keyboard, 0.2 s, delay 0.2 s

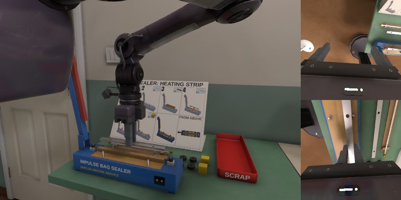R -61 236 563, 0 100 0, 36 0 93, 15. L -388 -5 804, 0 100 0, 94 0 -34, 110. Base. Camera 341, 0 18 98, 100 0 0

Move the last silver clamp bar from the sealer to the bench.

R> d7 f15 w20 x6
